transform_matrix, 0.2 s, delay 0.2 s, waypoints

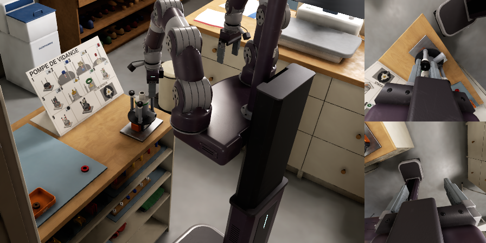R 278 -307 310, 0 0 -100, 0 -100 0, 94. L 445 -21 173, 0 0 -100, -75 66 0, 24. Base. Camera -576 998 1159, 50 -61 -62, -74 -67 6
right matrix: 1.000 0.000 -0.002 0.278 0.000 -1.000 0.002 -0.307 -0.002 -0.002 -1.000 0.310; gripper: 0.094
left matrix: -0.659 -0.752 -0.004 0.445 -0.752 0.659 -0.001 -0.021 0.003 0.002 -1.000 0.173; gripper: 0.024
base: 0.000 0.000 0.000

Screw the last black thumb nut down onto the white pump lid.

right matrix: 1.000 0.000 -0.001 0.278 0.000 -1.000 0.001 -0.307 -0.001 -0.001 -1.000 0.310
left matrix: -0.999 0.051 0.001 0.445 0.051 0.999 -0.005 -0.023 -0.002 -0.005 -1.000 0.173; gripper: 0.000
base: 0.000 -0.001 0.000
